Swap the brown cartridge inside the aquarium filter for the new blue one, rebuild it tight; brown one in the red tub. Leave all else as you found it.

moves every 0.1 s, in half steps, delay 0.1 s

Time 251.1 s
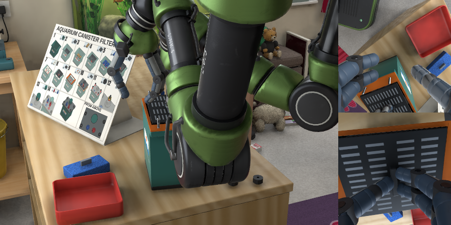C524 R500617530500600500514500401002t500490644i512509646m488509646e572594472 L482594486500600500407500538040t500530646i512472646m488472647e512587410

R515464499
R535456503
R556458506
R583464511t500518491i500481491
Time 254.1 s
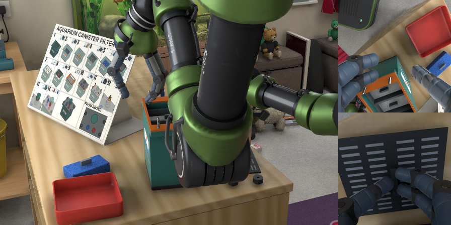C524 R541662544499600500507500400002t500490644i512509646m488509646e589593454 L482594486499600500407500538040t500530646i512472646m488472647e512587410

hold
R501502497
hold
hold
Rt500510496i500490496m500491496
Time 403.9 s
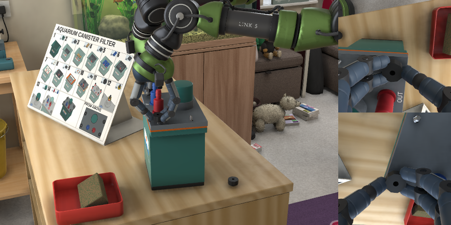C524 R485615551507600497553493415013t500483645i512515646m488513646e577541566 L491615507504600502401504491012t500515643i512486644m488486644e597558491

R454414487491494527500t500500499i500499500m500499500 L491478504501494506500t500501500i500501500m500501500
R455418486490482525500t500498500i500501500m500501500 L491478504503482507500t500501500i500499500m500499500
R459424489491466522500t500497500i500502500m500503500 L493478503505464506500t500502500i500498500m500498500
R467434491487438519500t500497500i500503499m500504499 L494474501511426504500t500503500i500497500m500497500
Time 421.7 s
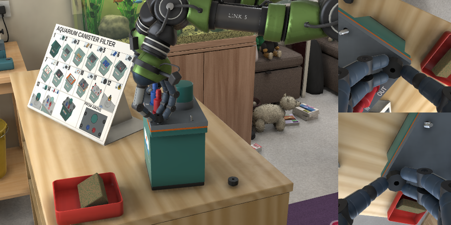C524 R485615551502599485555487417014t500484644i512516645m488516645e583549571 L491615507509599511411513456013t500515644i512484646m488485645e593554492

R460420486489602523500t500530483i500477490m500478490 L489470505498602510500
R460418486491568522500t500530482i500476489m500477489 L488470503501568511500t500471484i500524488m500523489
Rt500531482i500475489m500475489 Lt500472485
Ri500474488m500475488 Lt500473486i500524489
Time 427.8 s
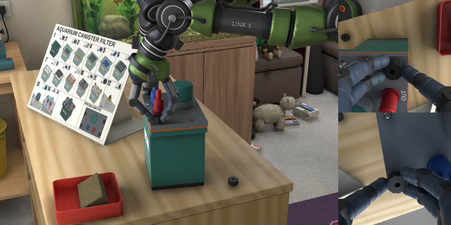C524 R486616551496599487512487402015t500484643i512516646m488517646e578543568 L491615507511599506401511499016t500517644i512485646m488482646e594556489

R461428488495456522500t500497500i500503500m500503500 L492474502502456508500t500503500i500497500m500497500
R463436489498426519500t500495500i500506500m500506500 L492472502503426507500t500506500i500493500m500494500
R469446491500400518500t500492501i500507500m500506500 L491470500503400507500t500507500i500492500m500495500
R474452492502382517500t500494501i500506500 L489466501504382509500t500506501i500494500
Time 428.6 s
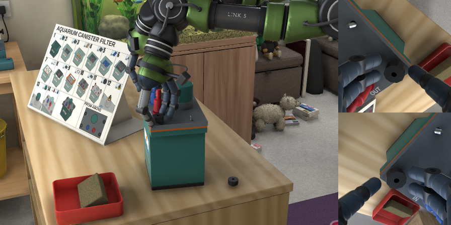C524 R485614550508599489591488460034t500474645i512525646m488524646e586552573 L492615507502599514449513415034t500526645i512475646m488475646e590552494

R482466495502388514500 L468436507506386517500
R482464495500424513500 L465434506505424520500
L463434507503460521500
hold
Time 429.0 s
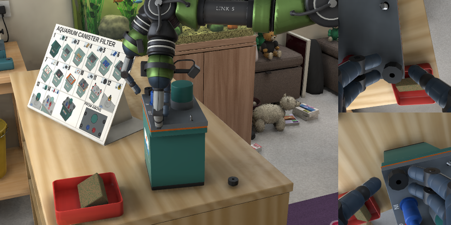C524 R484615550511599495599489508033t500474646i512525647m488524646e586553575 L493616506496599512496512401034t500526645i512475646m488475646e586547496

R484460494497496512500
hold
hold
L464436508
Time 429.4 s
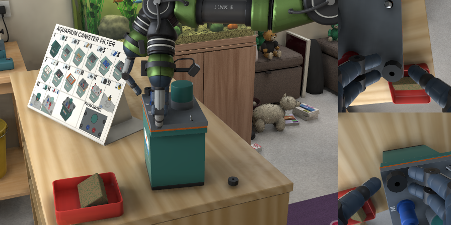C524 R485615551511599495599490509033t500474646i512525647m488524646e587553576 L492615507495599512498512401034t500526645i512475646m488475646e585546496

hold
Rt500505500i500494500m500494501 Lt500494500i500506500m500506500
R484458494m500491501 L464438508505502520500t500498500i500501500m500502500
R485458496496504511500t500505500i500494500m500496501 L462438509505504520500t500485495i500511497m500512497
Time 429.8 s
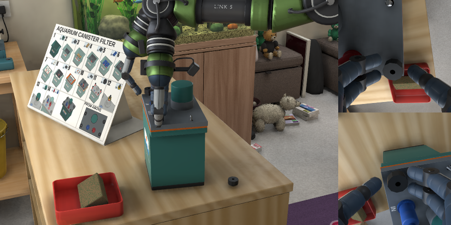C524 R484615551511599495599490509029t500476646i512523647m488522647e587553576 L492615507495599512498512401029t500524645i512477646m488477646e585546496

R485458496496508511500t500505500i500494500m500494500 L462438509505508520500t500496500i500504500m500504500
R482458495496516511500t500503500i500498500m500498500 L466440508504516518500t500497501m500504501
R482458495496528511500t500508498i500493498m500492498 L468444507502528519500t500503501i500497501m500499501
R482458495496548511500t500516492i500487494m500485494 L470448508502548517500t500484493i500511496m500512495
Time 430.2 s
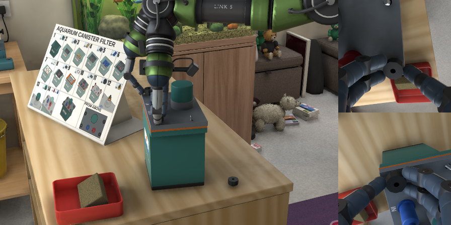C524 R485615551511599494599489502019t500481646i512518647m488517647e587553575 L492615507496599513491512401021t500520645i512482646m488482647e585547496

R483458497496576511500t500522489i500482492m500480491 L474454506501576515500t500469482i500524489m500525488
R483456497494600510500t500519491i500484494m500483493 L476460505500600513500t500468481i500525488m500525487
R480450496493614512500t500521490i500482493m500481492 L480462505499614512500t500470483m500523489
R478446495491620513500t500524488i500480491m500478490 L485466505499620512500t500476487i500523490m500518492
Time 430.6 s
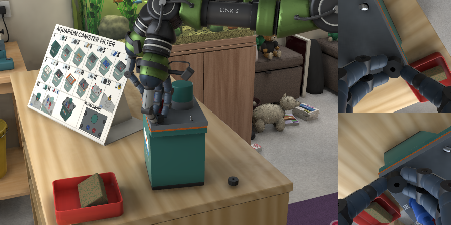C524 R485616551509599488589487457015t500483644i512515646m488515646e586552573 L491615507503599514447513416013t500515642i512482645m488486645e590551494

R474440492492622515500 L487468504499622512500t500477488
R469432491491624518500i500481492m500479491 L488470503498622510500
R463422489489624519500 L488470503498622510500
R461418488488610521500 L487470504498608510500t500473485i500527487m500521490
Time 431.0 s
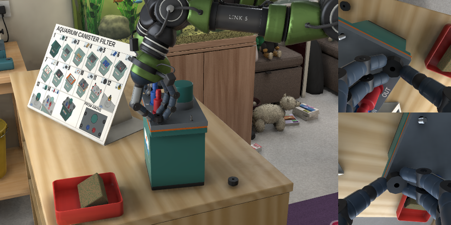C524 R485616551500599485543487411014t500484644i512515646m488515646e582547570 L491615508510599509406512468014t500515642i512482646m488486645e593555491

R458416487491574522500t500524488i500480492m500478490 L486470502501574511500t500470482i500530485m500524488
Lt500467479i500534482m500527485
R456416488493514523500
Lt500467479i500536481m500529485
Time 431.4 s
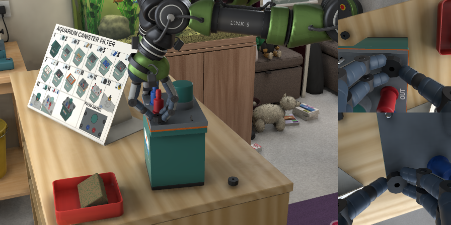C524 R486616551496599487512488402014t500484644i512515646m488515646e578543568 L491615508512599506401512499012t500513642i512482646m488487645e593555490

L488468499m500528485
Rt500523489i500480491
L488468499500500509500t500469481i500535481m500523488
Lt500470482m500522489
Rt500522490i500481492m500479491
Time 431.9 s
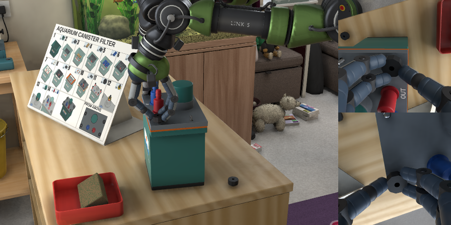C524 R486616551496599487511487401014t500484644i512515646m488515646e578543568 L491615508511599505401511500011t500513642i512481646m488489644e594555490

L488470503t500471483i500534482m500521489
hold
L488470503503500510500
hold
Rt500521490i500482492m500480491 Lt500473485i500533483m500520490
Rt500510496i500491497m500490496 L488470499502498508500t500486494i500517494m500510496
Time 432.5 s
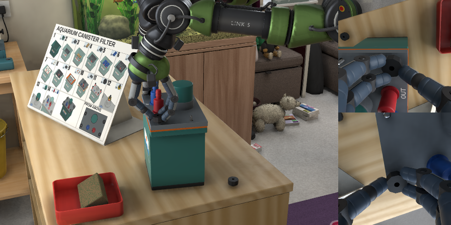C524 R486616551496599487512487401014t500484644i512515646m488515646e578543568 L491615508511599506401511501011t500513642i512481646m488489644e594555490

R455420486492496524500t500499500i500500501m500501500 L489470496501496506500t500501500i500500501m500500501
R458422487493486523500t500498500i500502500m500502500 L488470494501486506500t500501500i500499500m500498500
R459426489495474522500t500498500i500502500m500503500 L491472495501472506500t500502500i500498500m500498500
R463434489497448521500t500497500i500503499m500503500 L493474495501446506500t500503500i500498499m500498499
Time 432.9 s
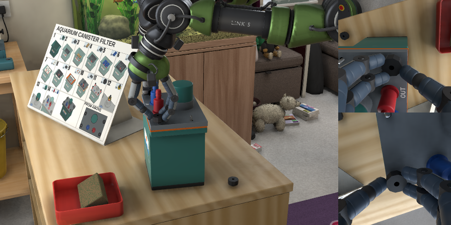C524 R486615551496599486514487402018t500482644i512517647m488517647e578543568 L490615508511599506401511499015t500515643i512479647m488487646e593555490

R469442491498418519500t500494500i500506499m500508499 L494474496503416505500t500507501i500496499m500492499
R473448491500392518500t500494501i500507499m500508500 L494472496503390507500t500508502i500496500m500490500
R477454493502380517500t500495501m500505500 L490468498504378509500t500508502i500498500m500489500
R480458494503374516500i500502500 L486460502505374511500t500505502m500494501
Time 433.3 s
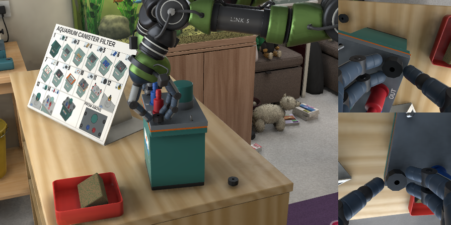C524 R485615551501599485549487414029t500477644i512523646m488523646e582547570 L491615507510599510408513462026t500521643i512475646m488480645e593555491

R482462495502374514500 L479452503504372513500m500498501
R484466494502374514500 L472444507505372515500
R484468494502374513500 L466436508506374517500
R484468494502398513500t500499500 L463432507507398519500m500501500
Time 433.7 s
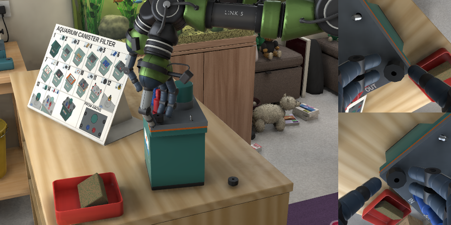C524 R485614550509599490596489473033t500475645i512525646m488525647e586552574 L492616507500599514462513408034t500526645i512475646m488474646e588549495

R484466494500434513500 L463430507505434520500
hold
hold
hold
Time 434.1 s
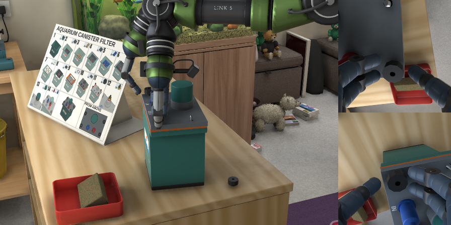C524 R485615551511599495599489509034t500474645i512525646m488525647e587553576 L492616507496599512498512401034t500526645i512475646m488475646e585546497

hold
R482458495497502512500t500504500i500496500m500495500 Lt500495500i500504500m500505500
R482458495496504511500t500505500m500496500 L460434510506504522500i500510500m500510500
R482458495496508511500t500511497i500492498m500491498 L462436509503508521500t500495500m500506500
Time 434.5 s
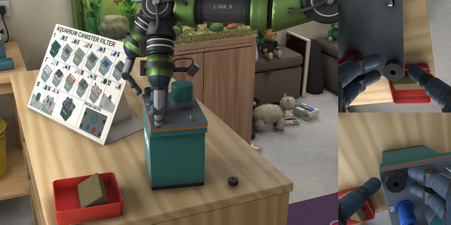C524 R485615551511599495599490509031t500475645i512524646m488523647e587553576 L492615507496599512498512401030t500524645i512476646m488477646e584546497

R482460495496512511500t500502500i500498500m500497500 L466438508503514521500t500495500i500504500m500505500
R482458495496524511500t500503501i500496501m500496500 L469442506502524519500t500495500i500503500m500503500
R482458495496540511500t500496502m500502501 L471446505502540517500t500493497i500505498m500505498
R484458494496568511500i500496501 L474452506501568515500t500480490i500518493m500516493
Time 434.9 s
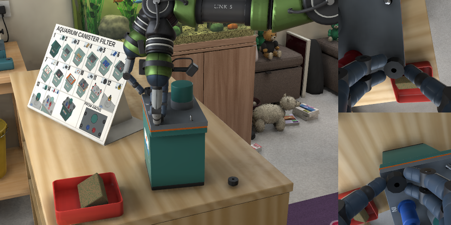C524 R485616551511599493599489501021t500480645i512519646m488519646e587553575 L491615507496599512490512401019t500519646i512482647m488483646e586547496

R483456497494592512500t500510496i500493497m500492497 L476458505500594513500t500469482i500527487m500524488
R480452496493610512500t500528486i500481491m500478491 L478462506502612513500t500472484i500525488m500522490
R476446496493618512500t500540475i500471484m500468484 L482464504499618512500i500525488m500522490
R472440493492622515500m500470485 L485468505499620512500t500473485
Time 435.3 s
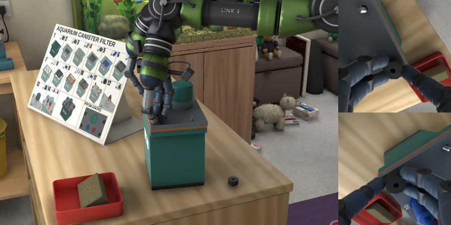C524 R485616551508599488588487454014t500483644i512513645m488516645e586552573 L491615507503599513444513418013t500516643i512484646m488486645e591552494

R470434492490624516500t500535478 L487468504499622512500i500526488
R465424488489624519500t500533479 L487470504498624510500
R460416486488618521500t500534479 L485468505498616510500
R458414487491586522500m500470485 L485468505499586512500
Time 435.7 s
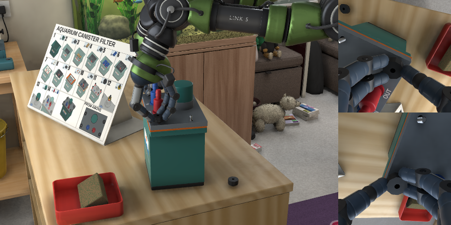C524 R486616551501599485548486413013t500485643i512513645m488515645e582548570 L491615507510599510408513463013t500515643i512484646m488486645e593555491

R455414486492550524500 L487468504501548511500t500474486i500525488
Lt500475487
R454414487 Lm500521490
Lt500476488
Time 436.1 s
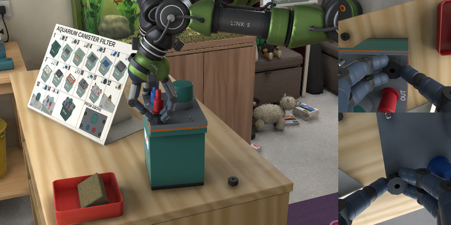C524 R486616551496599487512487402012t500485643i512514645m488515645e578543568 L491615507512599505401512500013t500515643i512484646m488486645e594555490

hold
Rt500533480 Lt500477488i500524488
L488470503
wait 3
R455416486493498523500t500529484i500477488m500474487 L490468503502498508500t500480490i500521491m500518492
R457416485493494523500t500513495i500490496m500489496 L490468503502494508500t500491497i500509497m500508497
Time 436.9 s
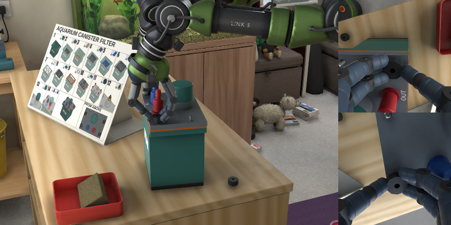C524 R486616551496599486512487402013t500485643i512514645m488515645e578543568 L491615507511599505401511500013t500515643i512484646m488486645e594555490

R460420486495482522500t500499500i500501500m500501500 L490468503502482508500t500501500i500499500m500499500
R461424488496464524500t500498500i500502500m500502500 L490470503502464508500t500502500i500498500m500498500
R465432488497434521500t500498500i500503500m500503500 L492470502503434507500t500503500i500498500m500498500
R469442491498406519500t500498500i500503500m500503500 L491470500503404507500t500504500i500497500m500497500
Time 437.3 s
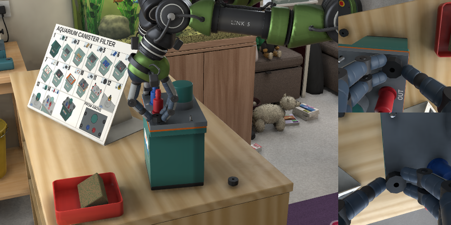C524 R485615551497599486528487405019t500481644i512517645m488518646e580545569 L490615507511599507402512485019t500518644i512481647m488483646e594555490

R474450492500386518500t500495500i500507500m500506500 L491468500503384507500t500507501i500494500m500493500
R477456493501378515500t500493501i500507501 L487464500504376509500t500509501m500493500
R482460495502374514500m500505501 L483458502503372512500t500509501
R484466494504374513500t500497502 L477450502504372513500t500503501
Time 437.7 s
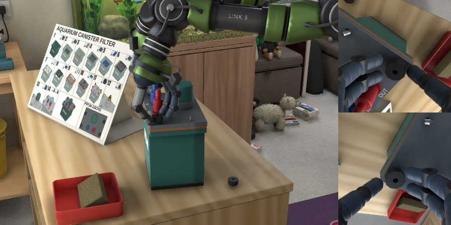C524 R485614551504599486574488434030t500476644i512523646m488523646e584550571 L492616507506599513425513435031t500525645i512476647m488477646e592554492

R484466494502374514500 L473442504505372515500t500499501m500498501
R484468494502380514500 L468434507507380519500
R482466495500412513500i500501500 L465432506505412520500
R485466496 L463430507
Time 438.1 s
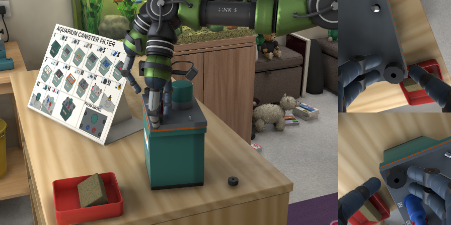C524 R484615550511599494599489501033t500474646i512524646m488525647e586553575 L492616507497599513489513401034t500526646i512475647m488475647e586547496

L461430507503480521500
R487462495497494512500
R484460494
hold
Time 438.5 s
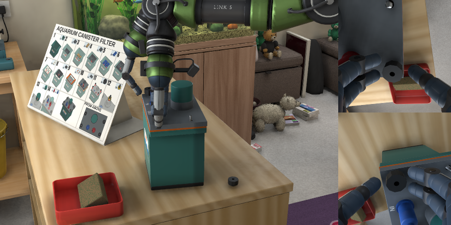C524 R485615551511599495599489510034t500474646i512525646m488525647e587553576 L492616507496599512498512401034t500526646i512475647m488475647e585546497

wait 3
L464436508
L464434508
hold
hold
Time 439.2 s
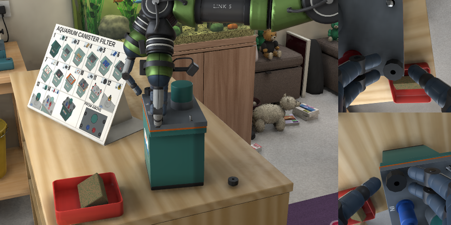C524 R485615550511599495599489510034t500474646i512525646m488525647e587553576 L492615507496599512498512401034t500526646i512475647m488475647e585546497

L464436508
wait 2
Rt500506500i500492501m500495500 Lt500494500i500505500m500506500
R484458494498502510500i500490501 L467436509505502520500
R484458494498506510500t500506500i500495500m500495500 L467438509505506520500t500494500i500505500m500506500
R484458494496514511500t500506500i500495500m500494500 L468440507505514520500t500494500i500505500m500506500
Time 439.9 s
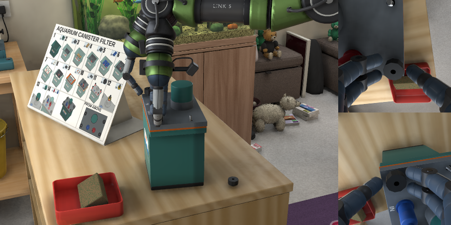C524 R485615551511599495599489509024t500479646i512518647m488521647e587553575 L492615507496599512497512401025t500521646i512479647m488479647e585546497

R482458495497526512500t500502500m500498500 L468442507502526519500i500505500m500505500
R482458495494540512500t500510496i500490497m500493497 L469446506502540519500t500496498i500502499m500503499
R483458497494566512500t500518492i500484494m500487495 L472452507501566515500t500486494i500509497m500511496
R481458498494592510500t500514494i500488495m500491496 L477458507500592513500t500478488i500515493m500518492
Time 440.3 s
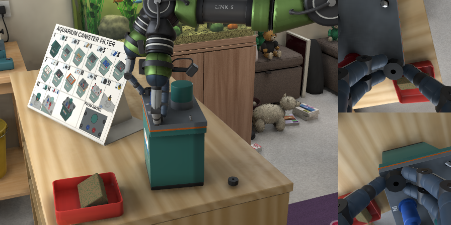C524 R485615551511599493599489498018t500482646i512516647m488517646e587553575 L492615507497599513486512402019t500518646i512483647m488482647e586547496

R480454496494612510500t500514494i500488495 L478462506500612513500t500478489
R478450495493620512500t500515494i500486495m500491497 L483464506499620512500t500478489i500513494m500518492
R475442494492622515500t500517492i500485494m500490496 L486466507501622511500t500476488i500515493m500519491
R472436492491624518500t500521490i500482492m500487495 L486468507500624509500t500475487i500517493m500520491
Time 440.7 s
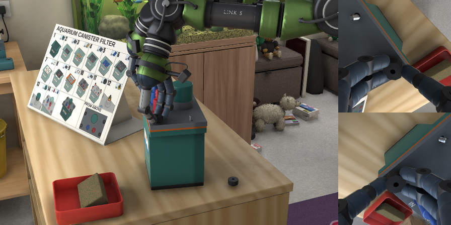C524 R485616551507599487579487440015t500483645i512515646m488515645e585550572 L491615507505599512431513428014t500516644i512486645m488484646e592553493

R466428490489624519500t500522489i500481492m500486495 L486468509500624509500t500474487m500521491
R460420486488618521500t500524488i500480491m500484494 L486468509501618511500i500518492
R460418486489586523500t500525487i500478490m500483493 L488468508501586511500
Rt500525487m500482493
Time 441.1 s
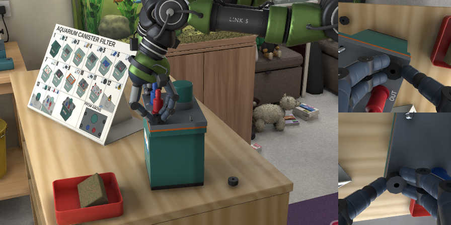C524 R486616551498599486526487404013t500484644i512515646m488515645e579544568 L491615507512599507402513486014t500516644i512486645m488484646e593555490

R457416485t500526487i500477489m500481492
L489466505503506510500t500478490i500515494m500519492
Ri500476489 Lt500481492i500513495m500516494
Lt500479490i500515494m500518492
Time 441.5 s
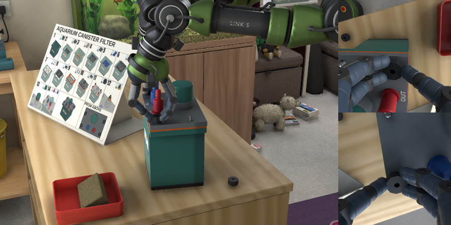C524 R486616551495599487512487402013t500484643i512515646m488515645e579543568 L491615507512599505401512500014t500516644i512486645m488484646e594555490

Lt500476488i500516493m500520491
Rt500514494i500488495m500490496 L489466505502498508500t500488495i500508497m500510496
R457418485493498523500t500501500i500499500m500499500 L489466505502496508500t500501500i500500501m500500501
R458420487493488523500t500499500i500501500m500501500 L489468505502488508500t500502500i500498500m500498500
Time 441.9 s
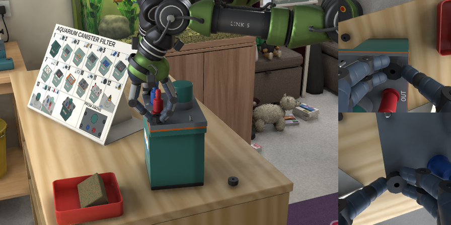C524 R486616551496599487512487402015t500483644i512515646m488515645e578543568 L491615507512599505401512499015t500517644i512485645m488483646e593555490

R461422488495474522500t500498500i500502500m500503500 L489468505503476510500t500502500i500497500m500497500
R463430489495450522500t500497500i500503500m500504500 L488468503503450510500t500503500i500496500m500496500
R466438490497420521500t500494500i500508500m500506500 L487468502503420510500t500506500i500493500m500493500
R469444491498394519500t500492501i500508500m500507501 L487464500503394510500t500507501i500493501
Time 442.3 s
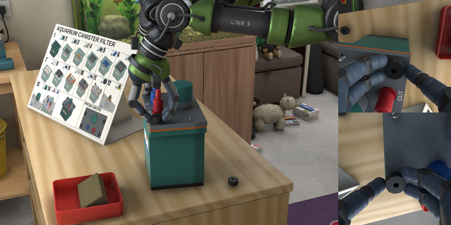C524 R486616551499599486533487407023t500479644i512519646m488519645e581546569 L491615507511599508403513477024t500521645i512481646m488479647e594555491

R474450492502380517500t500494501 L485462501504380509500
R477456493503376516500t500497501 L481456502503376512500
R480462494502374514500 L477452502504374513500t500501500
R482466495502374514500 L473444504506372517500i500499500
